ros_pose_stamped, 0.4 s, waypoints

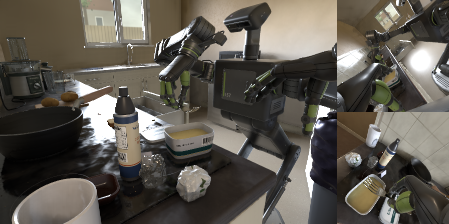R 509 83 288, -4 3 -100, 99 -13 -5, 2, tips 15 38 124, 24 54 125, 7 55 125, -11 42 56, -22 42 51. L 452 342 316, 0 -32 -95, 12 94 -31, 96, tips 15 12 123, 21 -106 124, 4 -107 125, -13 -107 122, -28 -104 103. Camera 856 514 445, -56 -77 -31, -80 60 -2
right_pose: {position: {x: 0.5087, y: 0.0834, z: 0.2883}, orientation: {x: -0.751, y: -0.660, z: 0.005, w: 0.025}}
right_gripper: {position: 0.0018}
right_thumb: {thumb_x: 0.0151, thumb_y: 0.0377, thumb_z: 0.1241}
right_index: {index_x: 0.0243, index_y: 0.0536, index_z: 0.1255}
right_middle: {middle_x: 0.0067, middle_y: 0.0554, middle_z: 0.1247}
right_ring: {ring_x: -0.0105, ring_y: 0.0424, ring_z: 0.0561}
right_little: {little_x: -0.0219, little_y: 0.0415, little_z: 0.0514}
left_pose: {position: {x: 0.4515, y: 0.3419, z: 0.3160}, orientation: {x: 0.061, y: 0.985, z: -0.160, w: 0.011}}
left_gripper: {position: 0.0960}
left_thumb: {thumb_x: 0.0152, thumb_y: 0.0122, thumb_z: 0.1227}
left_index: {index_x: 0.0210, index_y: -0.1056, index_z: 0.1242}
left_middle: {middle_x: 0.0042, middle_y: -0.1067, middle_z: 0.1249}
left_ring: {ring_x: -0.0126, ring_y: -0.1069, ring_z: 0.1220}
left_little: {little_x: -0.0280, little_y: -0.1035, little_z: 0.1027}

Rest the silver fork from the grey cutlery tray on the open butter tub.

right_pose: {position: {x: 0.5156, y: 0.1200, z: 0.2842}, orientation: {x: -0.755, y: -0.655, z: 0.002, w: 0.027}}
right_gripper: {position: 0.0000}
right_thumb: {thumb_x: 0.0172, thumb_y: 0.0518, thumb_z: 0.1190}
right_index: {index_x: 0.0225, index_y: 0.0470, index_z: 0.1230}
right_middle: {middle_x: 0.0062, middle_y: 0.0493, middle_z: 0.1221}
right_ring: {ring_x: -0.0103, ring_y: 0.0423, ring_z: 0.0562}
right_little: {little_x: -0.0212, little_y: 0.0407, little_z: 0.0521}
left_pose: {position: {x: 0.4516, y: 0.3417, z: 0.3159}, orientation: {x: 0.061, y: 0.985, z: -0.160, w: 0.011}}
left_thumb: {thumb_x: 0.0152, thumb_y: 0.0121, thumb_z: 0.1227}
left_index: {index_x: 0.0210, index_y: -0.1063, index_z: 0.1236}
left_middle: {middle_x: 0.0044, middle_y: -0.1068, middle_z: 0.1248}
left_ring: {ring_x: -0.0126, ring_y: -0.1068, ring_z: 0.1220}
left_little: {little_x: -0.0283, little_y: -0.1047, little_z: 0.1018}
